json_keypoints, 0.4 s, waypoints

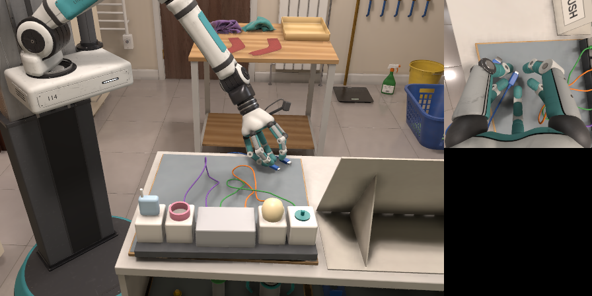R 643 369 897, 63 4 -77, -18 -96 -19, 38, tips 0 -27 146, 26 -9 146, 16 22 146, -16 21 146, -27 -9 146. Base. Camera 1299 -414 1560, -64 56 -53, 67 75 0
{"arm": {"points": [566.9, 364.0, 989.9, 647.9, 396.7, 902.7, 637.6, 341.0, 891.4], "thumb": [0.0, -27.5, 146.4], "index": [26.2, -8.6, 146.1], "middle": [15.7, 21.6, 146.1], "ring": [-15.9, 21.2, 146.3], "little": [-26.5, -8.7, 146.2]}, "base": [0.0, 0.0, 0.000]}

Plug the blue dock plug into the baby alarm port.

{"arm": {"points": [567.3, 363.2, 977.8, 647.3, 390.2, 889.5, 639.1, 346.0, 880.5], "thumb": [0.0, -21.2, 146.8], "index": [19.1, -6.3, 146.6], "middle": [12.0, 16.6, 146.5], "ring": [-12.5, 16.9, 146.5], "little": [-18.9, -6.0, 146.7]}}
